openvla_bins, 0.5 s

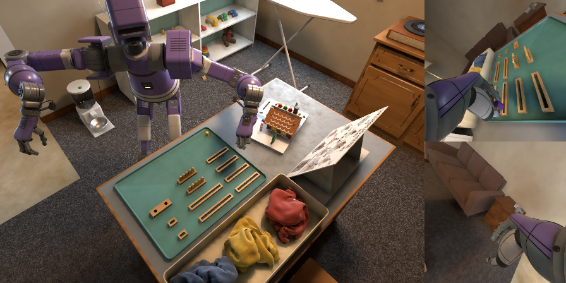R -690 23 1060, 1 65 76, -41 69 -59, 34, tips 15 22 125, 24 71 126, 6 71 125, -10 40 66. L 135 13 1160, 10 74 66, 38 -64 67, 8, tips 14 -35 125, 25 -60 126, 6 -56 125, -10 -43 55. Base. Camera 1816, -1 -65 -76

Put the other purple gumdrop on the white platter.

128 128 128 128 128 128 90 128 128 128 128 128 128 128 128 128 128 128 128 143 71 186 119 120 106 0 128 128 128 128 128 128 128 128 128 128 128 128 128 128 128
